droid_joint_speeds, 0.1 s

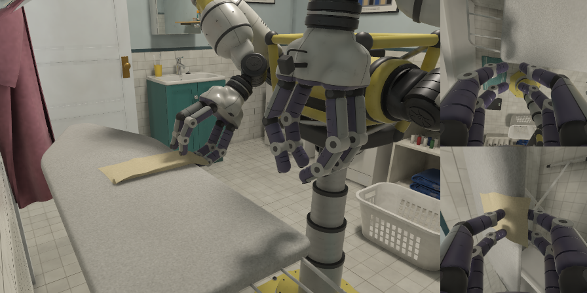R joints 137 10 -119 140 -119 68 130, 551 -29 897, 73 12 -67, -66 -11 -74, 39, tips 29 -32 234, 29 32 235, -29 32 234, -29 -32 234. L joints 143 67 -113 128 -62 95 -14, 467 422 1013, 9 -3 -100, 29 -96 6, 24, tips 29 25 235, 29 -25 234, -29 -25 234, -29 25 234. Torso joints 464. Camera 845 889 1253, -38 -86 -33, -91 40 -1

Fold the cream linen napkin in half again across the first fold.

[0.07, -0.01, 0.02, 0.03, 0.06, -0.02, 0.02, 0.88, 0.000, 0.000, 0.000, 0.000, 0.000, 0.000, 0.000, 0.000, 0.000, 0.000, 0.000, 0.000, 0.01, 0.01, 0.00, 0.01, 0.00, 0.00, 0.00, 0.88, 0.000, 0.000, 0.000, 0.000, 0.000, 0.000, 0.000, 0.000, 0.000, 0.000, 0.000, 0.000, -0.001]
